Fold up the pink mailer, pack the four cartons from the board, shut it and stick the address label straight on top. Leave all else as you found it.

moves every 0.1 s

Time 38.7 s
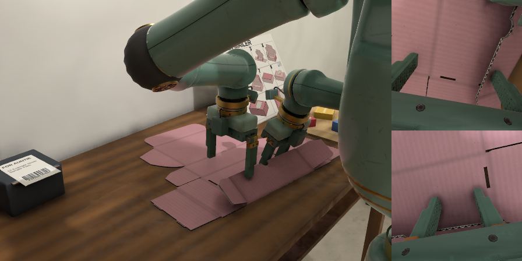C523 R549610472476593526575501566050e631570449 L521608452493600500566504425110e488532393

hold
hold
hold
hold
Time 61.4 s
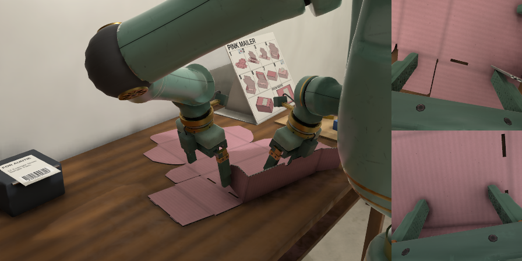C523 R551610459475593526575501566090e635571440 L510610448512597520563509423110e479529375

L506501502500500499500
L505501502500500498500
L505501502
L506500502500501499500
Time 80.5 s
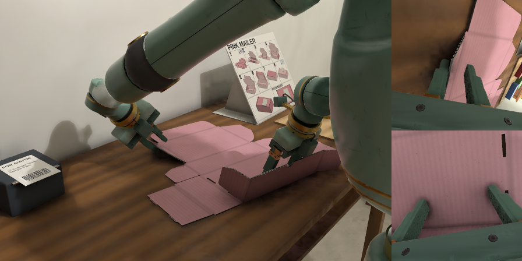C523 R551610459475593527575501566089e634570433 L481608488550576541561435546025e486536407

hold
hold
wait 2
L499500501500500499488
hold
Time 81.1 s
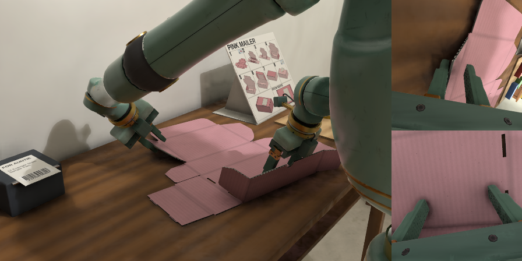C523 R551610459475593527575501566089e634570433 L481608487550576541561435546013e485536406

hold
L500500501
L500500501500500500487
hold
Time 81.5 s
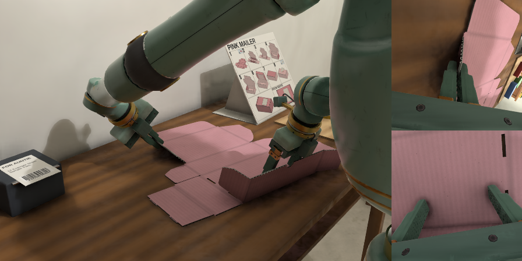C523 R551610459475593527575501566090e634570433 L481608488551576541560435546003e486536407

hold
hold
hold
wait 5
L499500500501500501500
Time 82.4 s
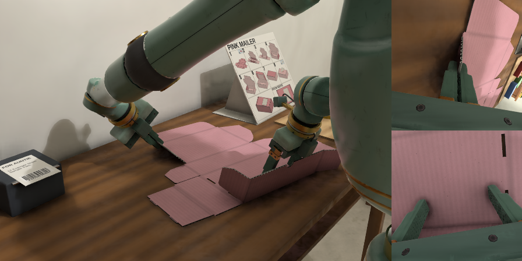C523 R551610459475593527575501566090e634570433 L481608488551576541560435546002e486536407

L499498500503500501500
L499496500504499501500
L500494499504499501500
L500494499504500501500
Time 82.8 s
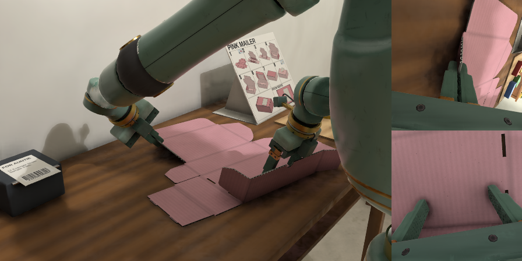C523 R551610459475593527575501566090e634570433 L481606487549574546561433542002e483537402

L500494499505500501500
L500494499505500501500
L500494499504500502500
L500495499504500502500
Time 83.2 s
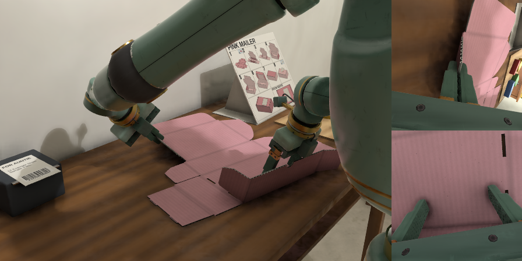C523 R551610459475593527575501566090e634570433 L482604487548572550563432537002e481538396

L500494498505500501500
L500494498505500501500
L500494498504500501500
L501495498504500501500
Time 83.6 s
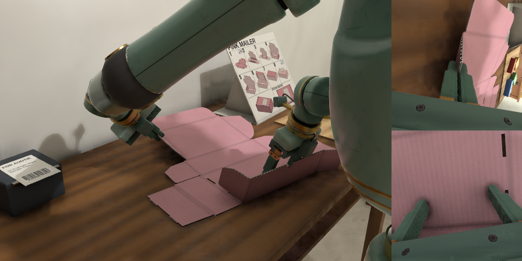C523 R551610459475593527575501566090e634570433 L482602486546569555565431532002e480538391

L501494498504500501500
L501494498505500501500
L501494498505500501500
L501494498504500501500
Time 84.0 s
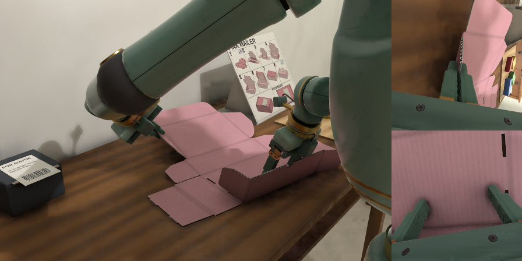C523 R551610459475593527575501566090e634570433 L482599485545566560567430527002e479539386

L501494498504500501500
L501494498505501500500
L501494498505501500500
L501494498505501500500
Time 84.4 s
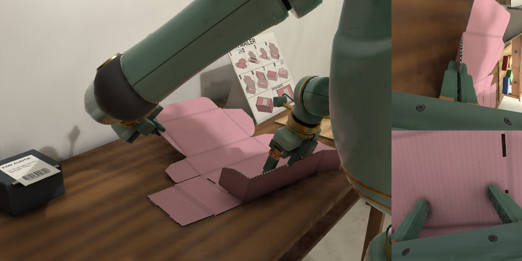C523 R551610459475593526575501566090e634570433 L483597484544562564568430521002e479540383

L501494498505501501500
L501494498505501501500
L501493498505501500500
L501493497505501500500
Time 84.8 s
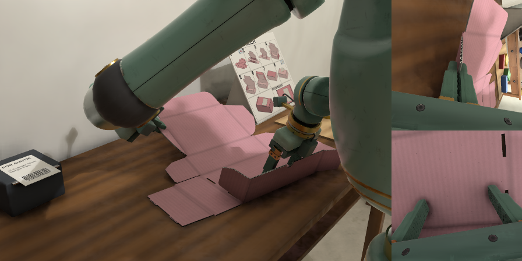C523 R551610459475593527575501566090e634570433 L484595483544559568570430515002e479541379

L501494497505501500500
L501494497505501501500
L501494497505501501500
L501494497505501500500
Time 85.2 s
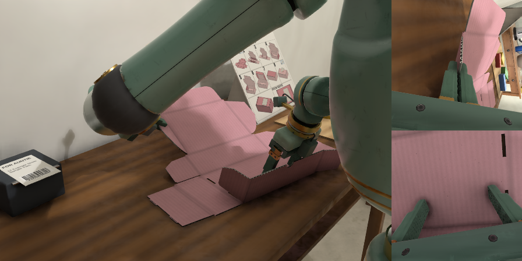C523 R551610459475593527575501566090e634570433 L484592482544553572571430508002e480542376

L501494497505501500500
L501494497505501501500
L501494497505501501500
L501494497505502500500
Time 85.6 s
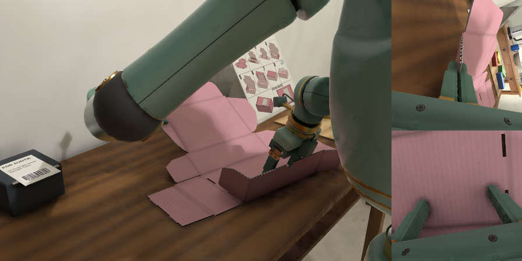C523 R551610459475593527575501566090e634570433 L485590480545549575573431501002e481543373

L501494497505502500500
L501495497505502501500
L501495497505501501500
L501494496505502501500
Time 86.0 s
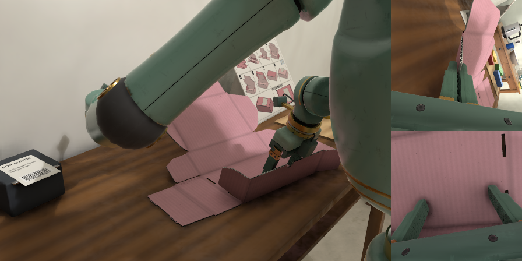C523 R551610459475593527575501566090e634570433 L486588479546544577574433495002e482544370

L501494496505502501500e500499494
L501495496504502501500
L501495496504502501500
L501494496504502501500
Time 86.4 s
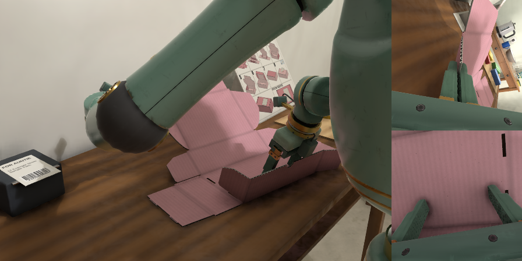C523 R551610459475593527575501566090e634570433 L487586477546540579575434489002e483545368

L502495496504502502500
L502495496504503502500
L502495495504503502500
L502495495504503502500
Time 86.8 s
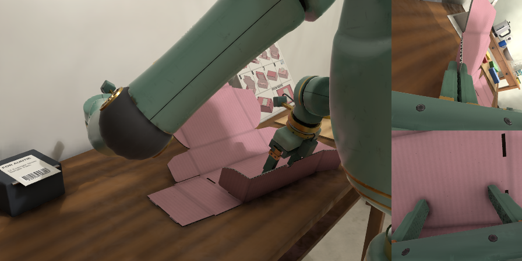C523 R551610458475593527575501566090e634570433 L488584475547535581576438482002e484546366

L502496495504503502500
L502496495504504502500
L503496495504504502500
L503496495504504502500
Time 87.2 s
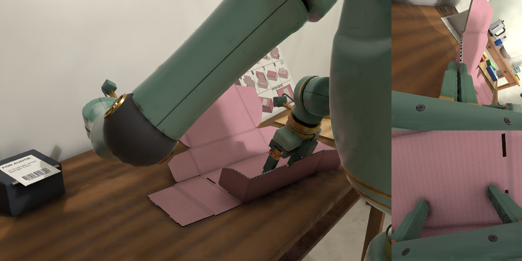C523 R551610458475593527575501566090e634570433 L489583474549531582577440477002e485547364

L503496495503504502500
L503496495503504502500
L503496495503504503500
L503497496503503502500
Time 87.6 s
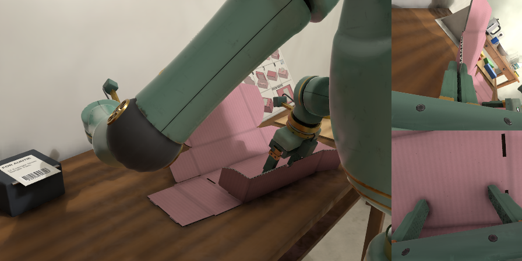C523 R551610458475593527575501566090e634570433 L490581471551526582578445470002e487548362

hold
L500499499500502501500
hold
L500500500
L500500499
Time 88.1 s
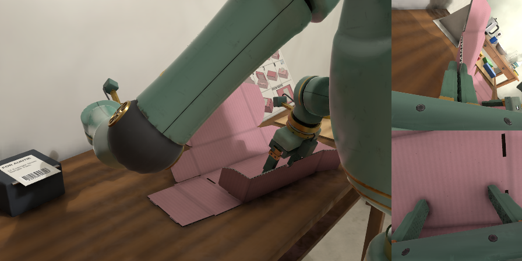C523 R551610458475593527575501566090e634570433 L491581471551525582578446468002e487549362

L502498498501503502500e503503499
L503497496503503503500e505505499
L503496495504504503500e505504499
L503496495503504502500e503503499
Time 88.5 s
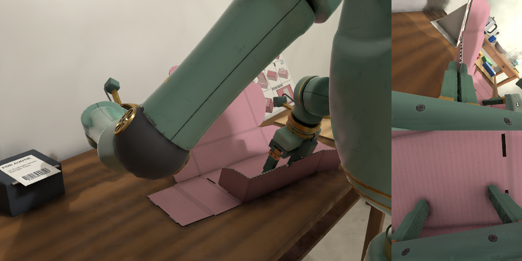C523 R551610458475593526575501566090e634570433 L491580470552524582578449465002e489551361

L503497495503504502500e503503499
L503497495503504503500
L503497495503504503500
L504497495503503503500
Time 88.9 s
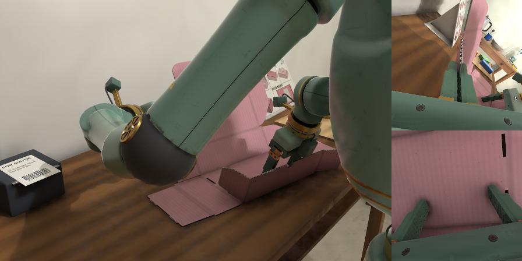C523 R551610458475593527575501566090e634570433 L493579468555520581578454459002e491552360

L504497495503504504500
L503496495503504504500
L503497495502504504500
L503497495502505504500
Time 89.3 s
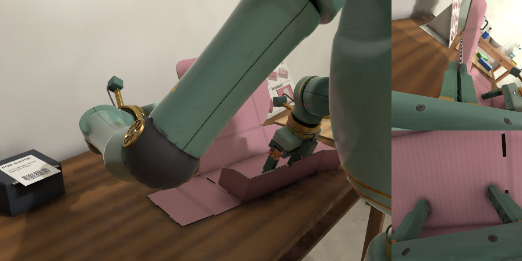C523 R551610458475593527575501566090e634570433 L494578465556518581579459454003e492553359

L503497495502505504500
L503498495502504504500
L504498495502504505500
L504498495502504505500
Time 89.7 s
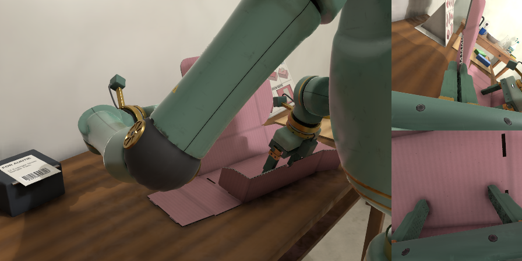C523 R551610458475593527575501566090e634570433 L496577463559517579578465449003e492553358

L504498495502504504500
L503498495502504504500
L503498495502504504500
L504498495502503505500
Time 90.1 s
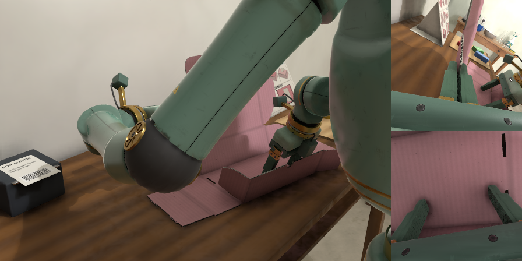C523 R551610458475593527575501566090e634570433 L497577461562516577578472444003e493553357

L504498495501503505500
L504498495501504505500
L503498495502504504500
L504499495502503504500
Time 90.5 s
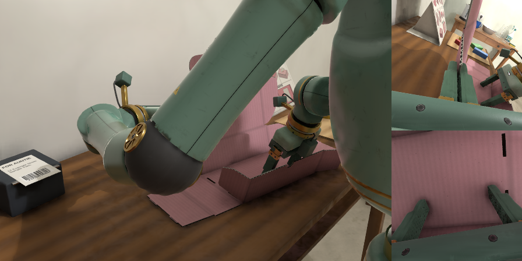C523 R551610458475593527575501566090e634570433 L498576459563516576577478440003e493553356

L504499495502503505500
L504499495502503505500
L503499495502504505500
L504499495502504505500
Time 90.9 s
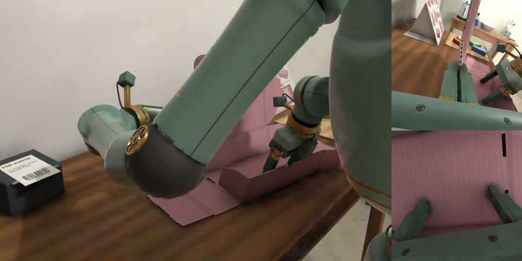C523 R551610458475593526575501567090e634570433 L500576457565515575576485437003e494553354

L504499495502503505500
L504499495502503505500
L504499495501503505500
L503500496501503505500
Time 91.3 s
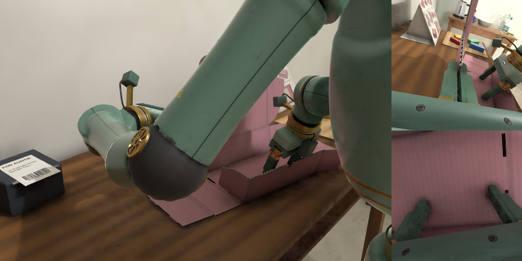C523 R551610458475593526575501567090e634570433 L501576454566516573575492434003e494553353

L503500496502503505500
L504499495502503505500
L504499495502503506500
L504500495501502506500
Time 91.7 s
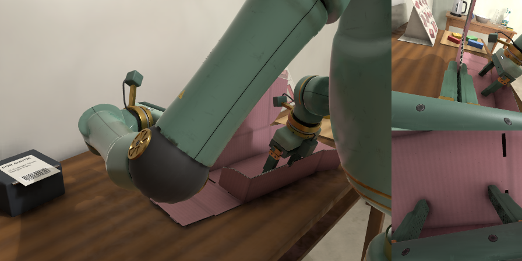C523 R551610458475593526574501567090e634570433 L503576452568516572573499432003e495553352

L504501495501502505500
L504501495501502505500
L504500496502503505500
L504500496501503505500
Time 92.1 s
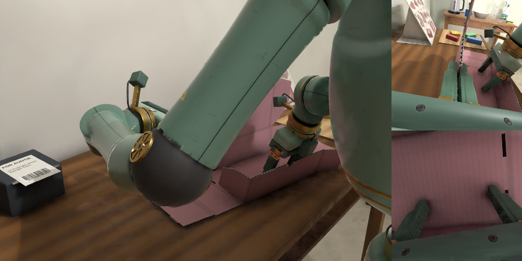C523 R551610458475593526574502567090e634570433 L504576450568518571571506430002e495553350

L504501496501502505500
L504501495501501506500
L504501495501501506500
L504501495501501505500
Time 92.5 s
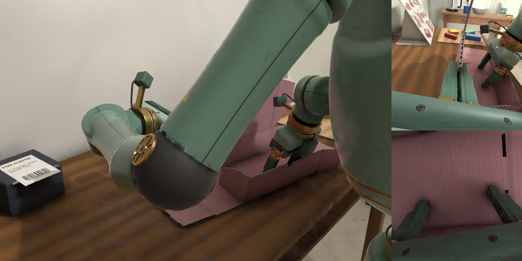C523 R551610458474593526574502567090e634570433 L505577448568519570570512429003e496553348

L503501496501501505500
L504501496501501505500
L504501496501501505500
L504501495501501505500
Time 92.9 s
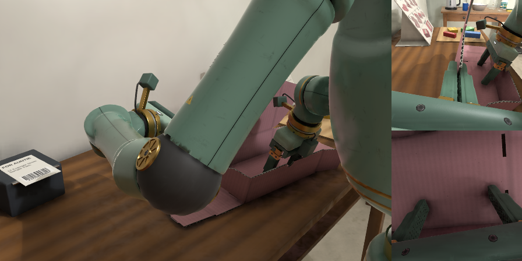C523 R551610458474593526574502567090e634570433 L507577446568520571568519429003e498553346

L504502496501501506500
L504502496501501506500
L504502496501501505500
L504502496501501505500
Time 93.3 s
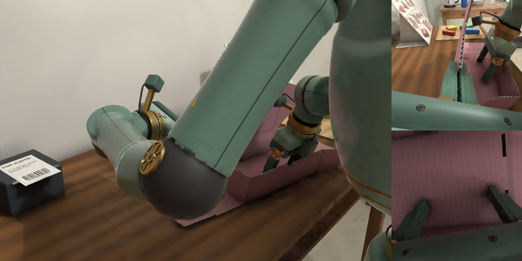C523 R551610458474593525574502568090e634570433 L508578444567522570566525429003e499553344

L504502496501500505500
L504502496501500505500
L504502496501500505500
L504502496501501506500
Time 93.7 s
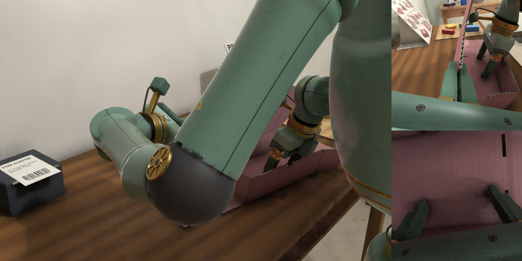C523 R551610458474593525574502568090e634570433 L509579442566523571564531430003e501553342

L504502496500501506500
L503502496500500505500
L502502498500500503500
hold
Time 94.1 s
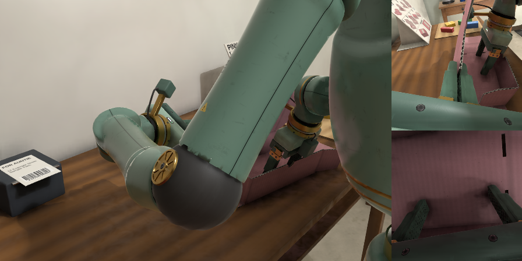C523 R551610458474593525573502568090e634570434 L510580441566525571562536430002e503553340

L501500501
hold
L501500500
L502501499
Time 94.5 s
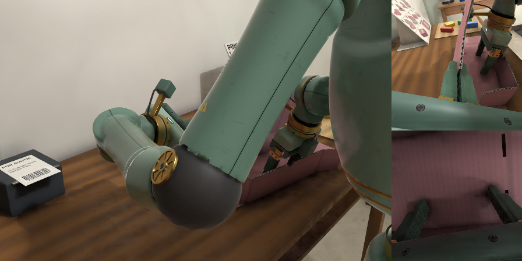C523 R551610458474593525573502568090e634570433 L510580440566525571562536430002e502553340

L504502497498500501500
L505503496
L505503496
L505504496497500500500
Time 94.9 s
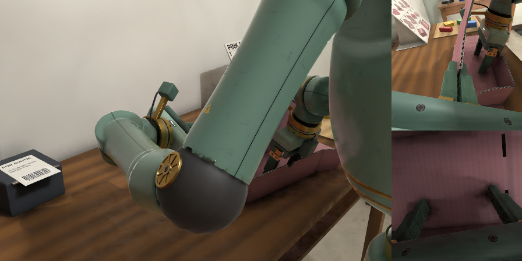C523 R551610458475593525573501568090e634570434 L511581439566525571562537430002e504553338

L505504497
L505505497
L505505497496500499500
L505506497495500498500
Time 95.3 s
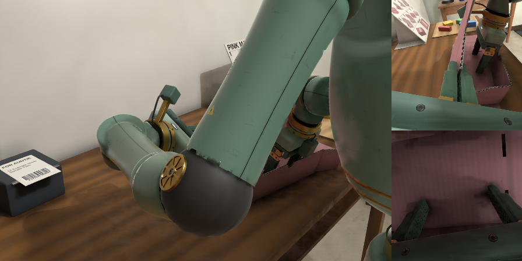C523 R551610458475593525573501568090e634570434 L512582437565525572563535431003e505553337

L505506497494501498500
L504506498
L503505499495501499500
hold
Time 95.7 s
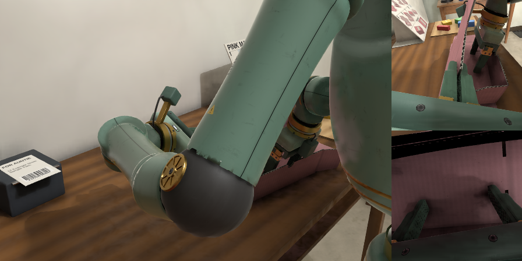C523 R551610458475593526573501568090e634570434 L513582437566525571563533430003e505553337

hold
hold
L501504499496499500500
L500504498496498500500
L501505497
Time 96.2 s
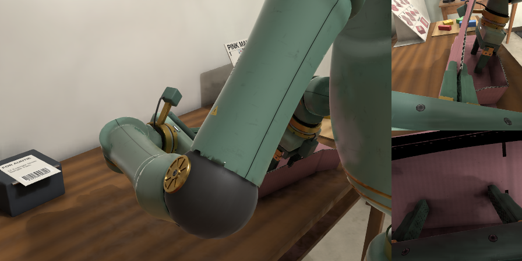C523 R551610458475593525573501568090e634570433 L513582437564525572564534431003e506553336

L501507496495499499500
L502509496494500498500
L502510496
L501511497493501498500
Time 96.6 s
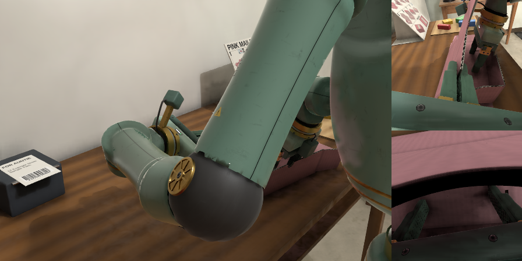C523 R551610458474593526573501568090e634570434 L514584435564525572565532431003e507553335

L501512498493500498500
R501513501 L500511499
L498499501499501501500
hold
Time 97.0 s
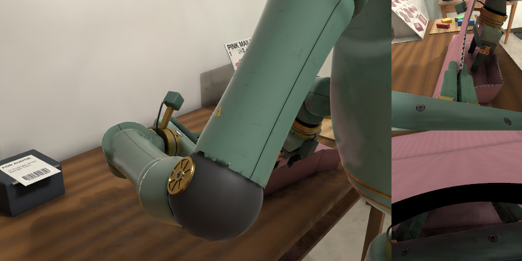C523 R551610458474593526573501568090e634570434 L514584435565526572565532431003e507553335

hold
hold
hold
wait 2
L499502501494500497500
